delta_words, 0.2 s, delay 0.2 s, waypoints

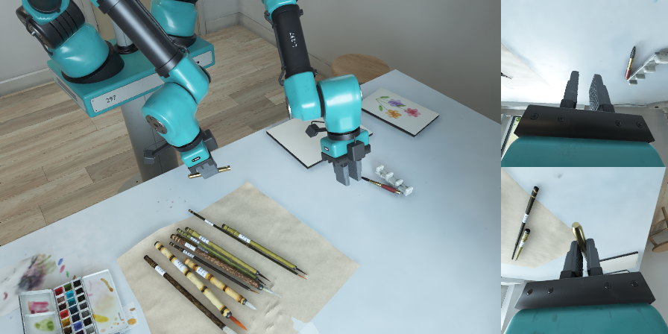R -102 618 631, 33 94 10, -29 0 96, 10. L 218 626 613, 20 93 -31, 89 -4 46, 21. Camera 1445, -1 70 72, 100 1 0

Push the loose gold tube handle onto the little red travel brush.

R right 0 close 10 L right 70 up 10 away 20 tipnear 1 ccw 21 tipleft 1 open 1
